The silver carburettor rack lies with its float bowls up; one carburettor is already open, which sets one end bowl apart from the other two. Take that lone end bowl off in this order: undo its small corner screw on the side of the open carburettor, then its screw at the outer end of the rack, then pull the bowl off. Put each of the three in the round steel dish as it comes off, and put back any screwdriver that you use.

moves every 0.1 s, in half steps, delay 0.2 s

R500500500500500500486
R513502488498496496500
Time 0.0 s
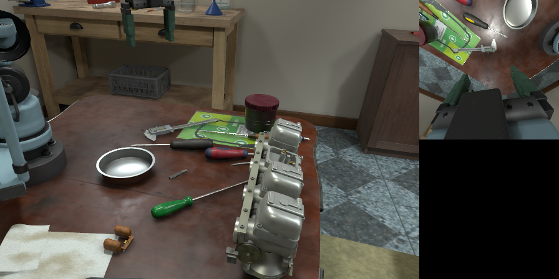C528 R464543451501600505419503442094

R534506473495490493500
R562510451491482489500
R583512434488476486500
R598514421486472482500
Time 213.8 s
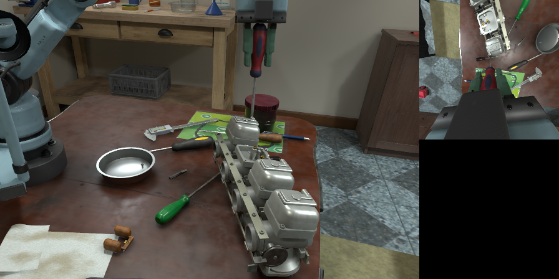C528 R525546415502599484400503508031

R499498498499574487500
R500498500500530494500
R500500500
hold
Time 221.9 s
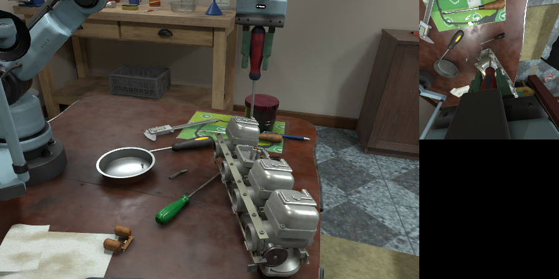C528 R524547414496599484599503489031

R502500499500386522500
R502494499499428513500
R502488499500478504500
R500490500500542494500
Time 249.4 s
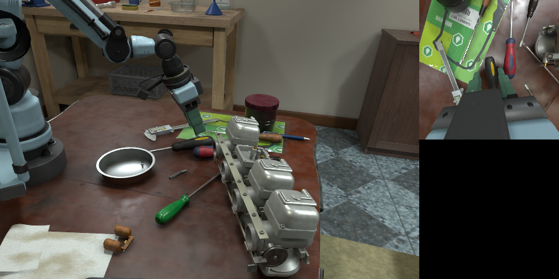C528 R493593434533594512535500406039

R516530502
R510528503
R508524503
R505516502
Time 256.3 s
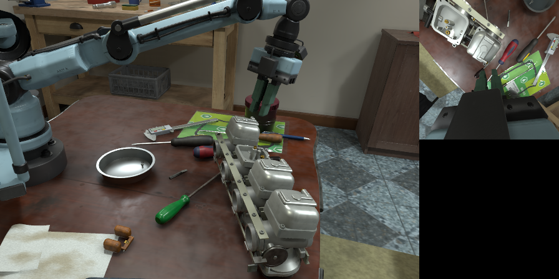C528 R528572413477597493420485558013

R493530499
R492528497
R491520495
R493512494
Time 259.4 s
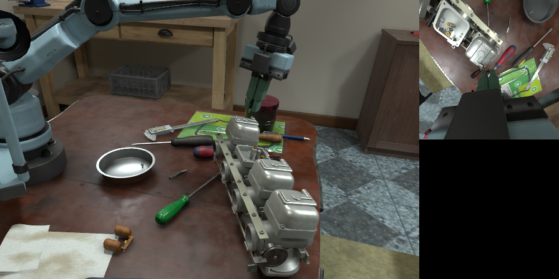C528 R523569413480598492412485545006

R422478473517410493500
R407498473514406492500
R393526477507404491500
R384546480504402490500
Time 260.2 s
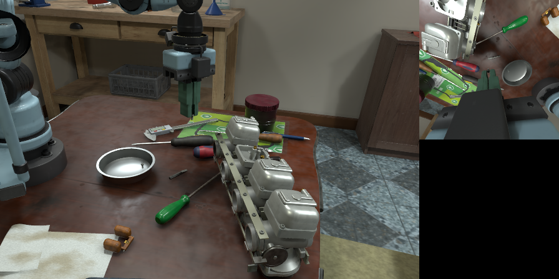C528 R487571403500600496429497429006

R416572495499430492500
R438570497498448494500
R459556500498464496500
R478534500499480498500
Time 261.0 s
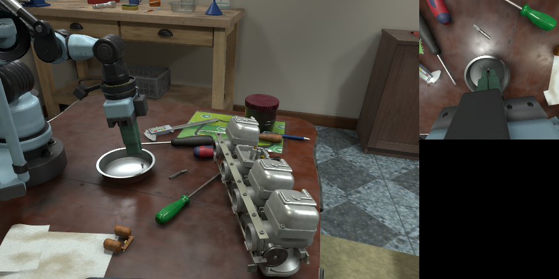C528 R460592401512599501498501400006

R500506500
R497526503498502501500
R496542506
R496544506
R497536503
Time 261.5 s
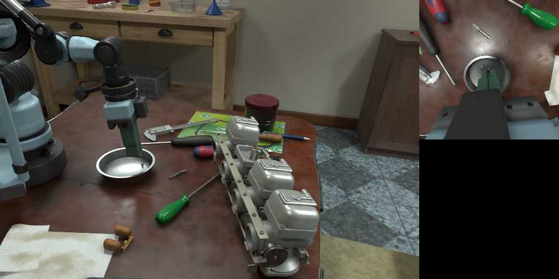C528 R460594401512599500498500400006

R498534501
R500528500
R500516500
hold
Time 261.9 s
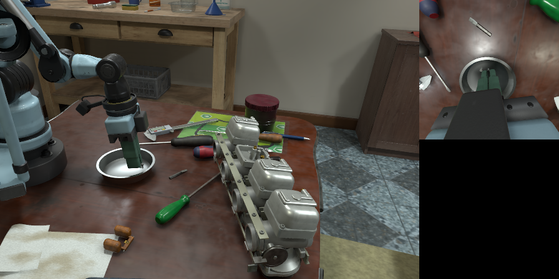C528 R459602402512599500497500400006

R500500500
hold
R500500500500500500510
hold
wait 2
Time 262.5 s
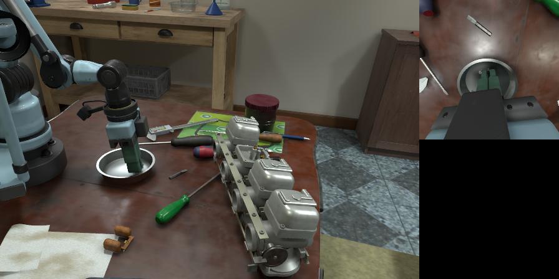C528 R459604402512599500497500400006

hold
hold
R502472499500500500540
R502444499500500500540
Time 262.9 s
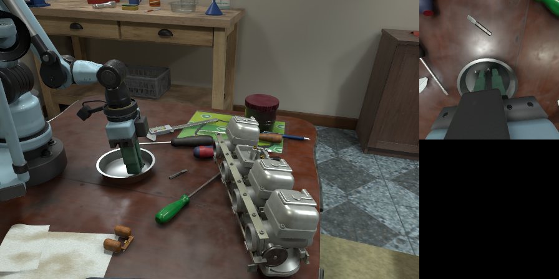C528 R459604402512599500497500400016

R504422500500500500540
R511412500500500500534
R526404500498498501500
R551402499499498503500
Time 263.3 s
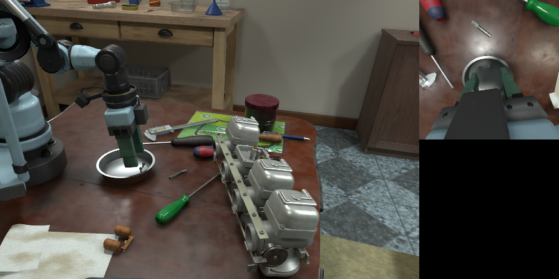C528 R460595402512599500497500400056

R578414501499496509500
R600434500499492513500
R613452501499488518500
R619458501499488518500
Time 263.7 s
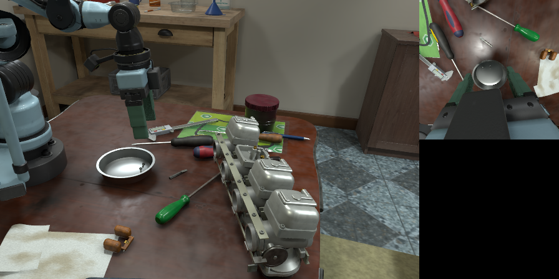C528 R469576402509600499499499400078

R617466500499488518500
R613478501499490518500
R608490501499490518500
R600496500498490516500
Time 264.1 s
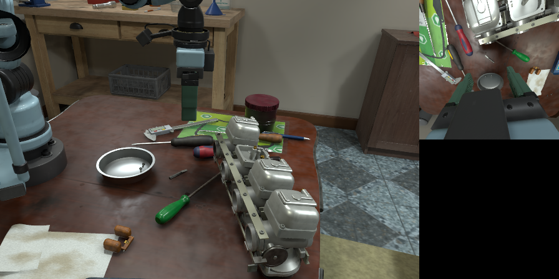C528 R493566402496600499507499400078

R590498498499490513500
R575504499500492511500
R556512499499494507500
R532512500500496504500
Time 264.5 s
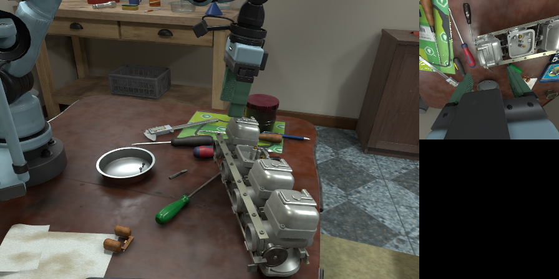C528 R513565402483599497514499401078

R515508500
hold
R500500500
hold
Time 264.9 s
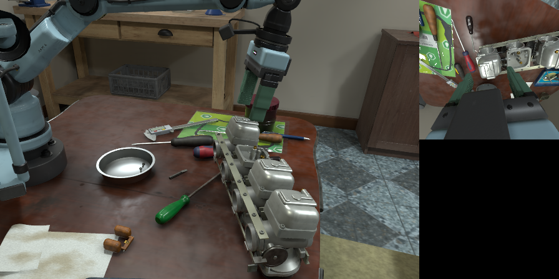C528 R521567402479598496518500402078

R497504499
R495518498
R490532497499502498500
R490536497
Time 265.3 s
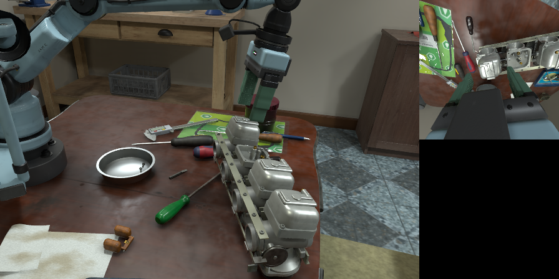C528 R521567402479598496518500402078

R492534497
R495532498
R495530498
R496518500
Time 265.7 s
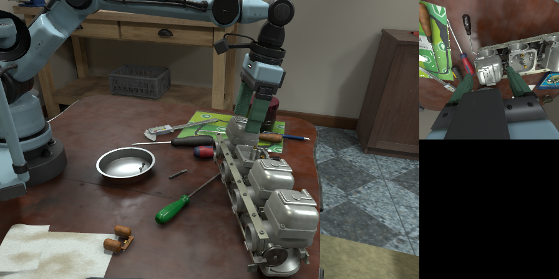C528 R519574401480598496517499401078

hold
hold
R500500500500500500460
R500500500500500500460
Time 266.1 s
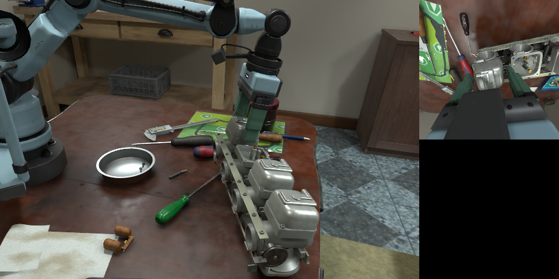C528 R519578401480598496517499401078

R500500500500500500460
hold
R500500500500500500460
R500500500500500500490
R500500500500500500490
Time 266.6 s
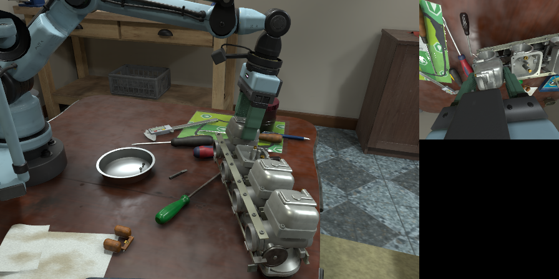C528 R519578401480598496517500401062

R500500500500500500490
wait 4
R500498500496500500500
R503496501493498499500
R503492501489498500500
R503490501487498499500
R501490502486496497500
R501488502486496497500
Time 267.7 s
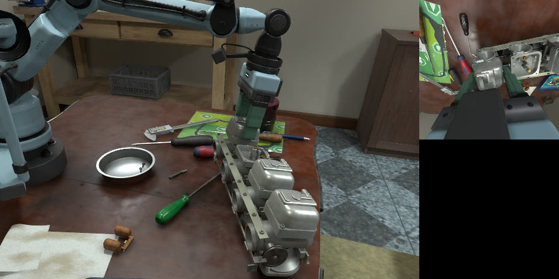C528 R519578401480598493517497402063

hold
R501490502
hold
hold
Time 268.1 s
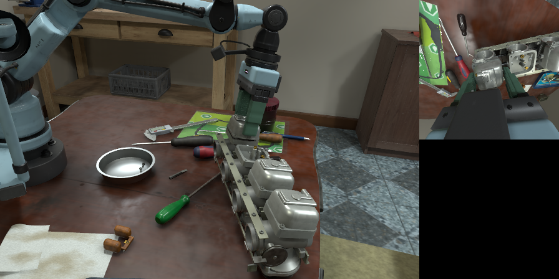C528 R519576401482597486519490402063

R503488501507502501500
R504476500514504503500
R504464500514504503500
R500462500512504502500
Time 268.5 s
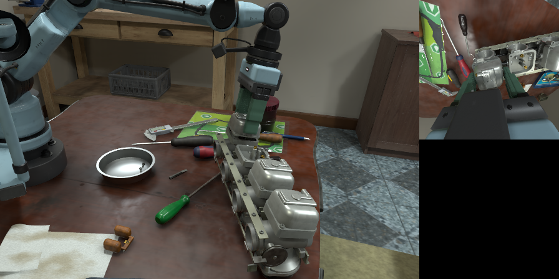C528 R519574402481598489518493402063

R473468502506504498500
R441480503502506495500
R413492503501508491500
R399500502501508493500
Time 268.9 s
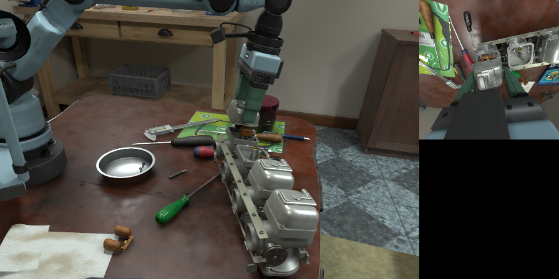C528 R516568402481598496515499401063

R391504503501508493500
R391508503501510493500
R394520504501510491500
R398530503501508491500
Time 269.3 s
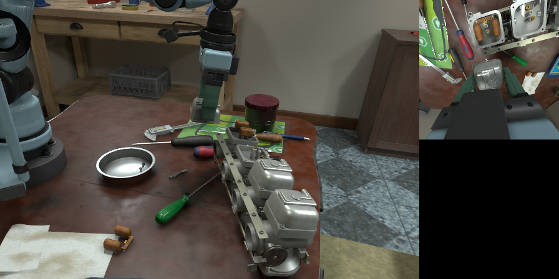C528 R495568403487599498509499400063

R399536502501508491500
R399538502501510493500
R402538503501510493500
R406540502501508493500
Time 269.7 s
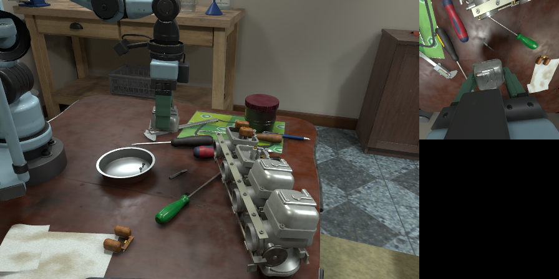C528 R474574403495600499503499400063

R425544501500506494500
R447548502
R467546503500502500500
R478542500
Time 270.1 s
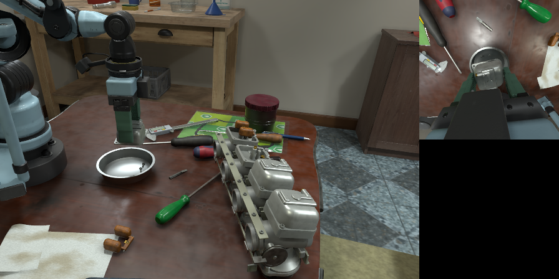C528 R457583404500600500497500400063

R491524499
R498508501
hold
R500500500
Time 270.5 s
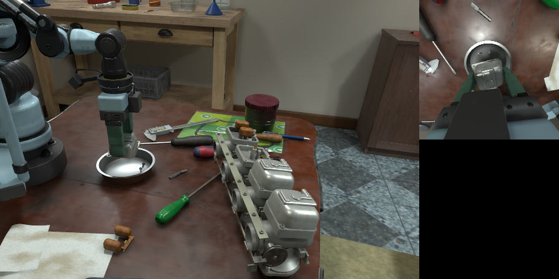C528 R453590404499600500497500400063

hold
R499510498
R499530498499500498500
R497544499
R497546499
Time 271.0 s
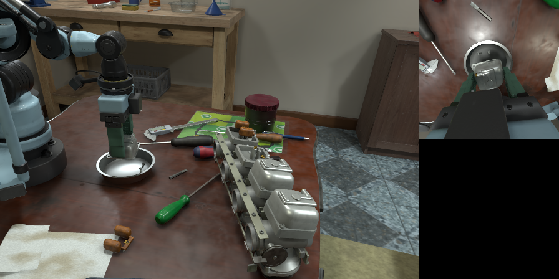C528 R453592404499600500497500400063

R500540500500498500500
R500530500
R500522500
R500518500
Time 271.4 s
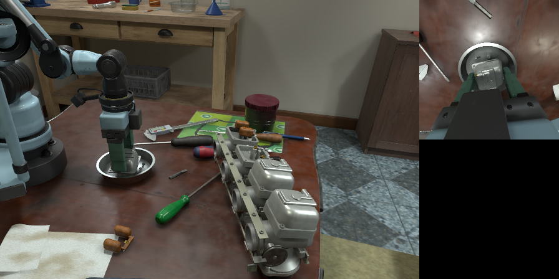C528 R453601404500600500498500400063

R500514500
hold
hold
hold
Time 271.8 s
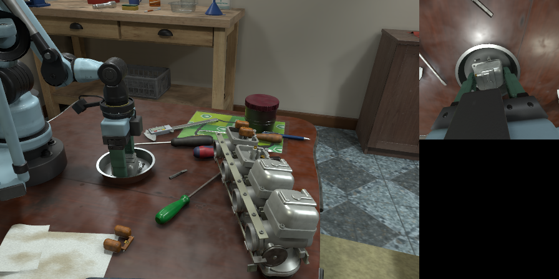C528 R453604404500600499498499400063

R500502500502500499514
R500502500502500499509
hold
hold
hold
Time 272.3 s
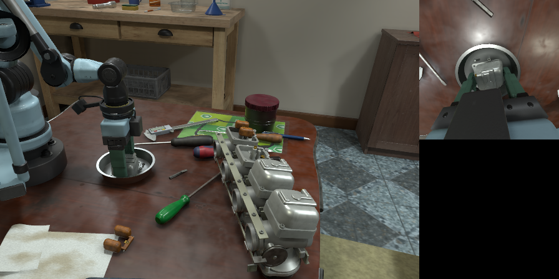C528 R453604404501600500498500400069

hold
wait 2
R500472500
R502442499498502501500
R511420500498502496500
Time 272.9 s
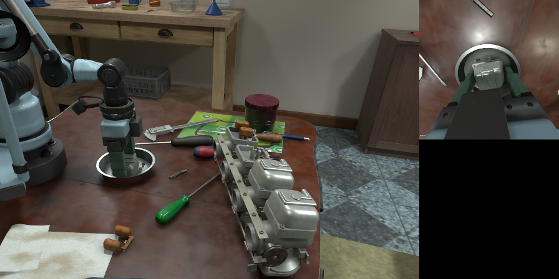C528 R453604404501600500498500400071

R522412500500500489500
R545408499499500477500
R570408497498500464500
R585410498498500458500
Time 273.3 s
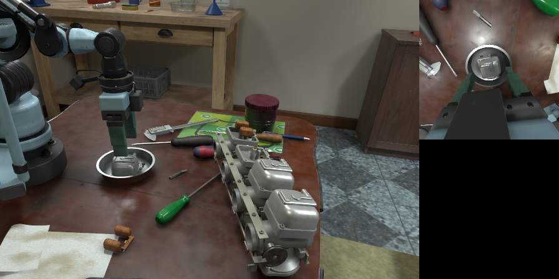C528 R456587403505600500497500400071

R588412499499500455500
R575426499499500461500
R558442498499500470500
R534464499499500481500
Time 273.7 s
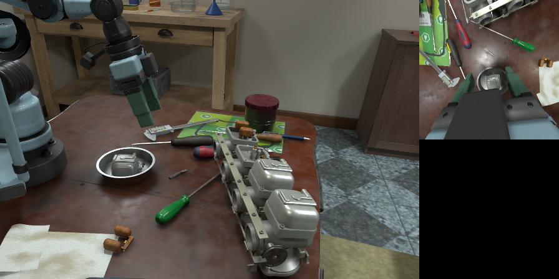C528 R472569403533594499497500400071

R517484500
hold
hold
hold
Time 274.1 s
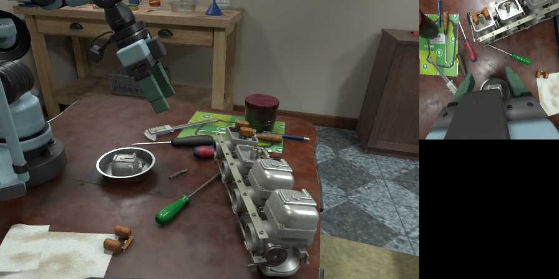C528 R478563403543590498497500400071

hold
hold
hold
hold
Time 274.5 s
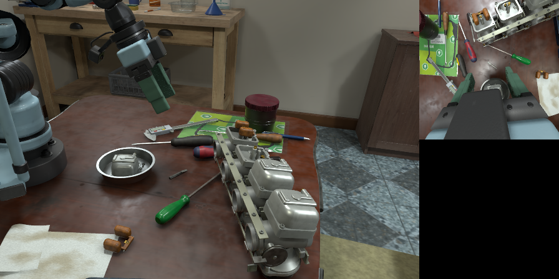C528 R478563403543590498497500400071

hold
hold
hold
hold
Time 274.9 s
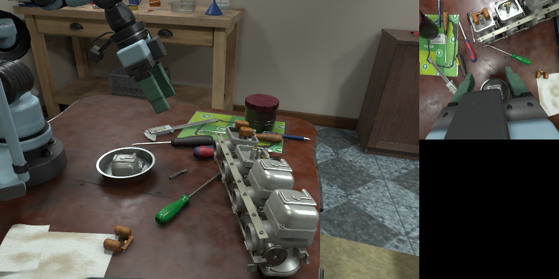C528 R478563403543590498497500400071

done
